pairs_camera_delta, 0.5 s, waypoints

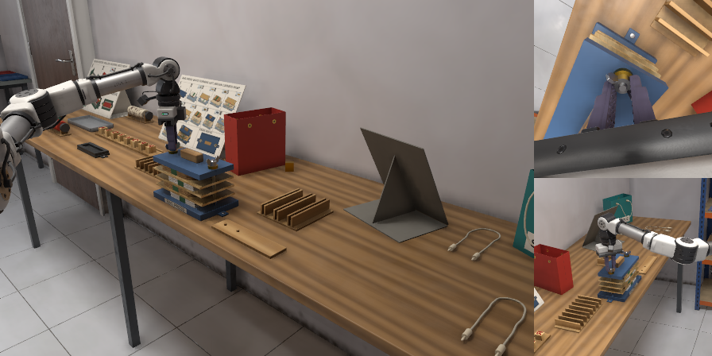R -285 -102 1329, 1 93 36, 2 -36 93, 18. Base. Camera 550, -1 -93 -37

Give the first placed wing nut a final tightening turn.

position x=-1 y=+0 z=+0 rotation rx=+0.3 ry=+14.2 rz=+5.5 grip=-18 | base forward=+0 left=+0 turn_left=+0.0
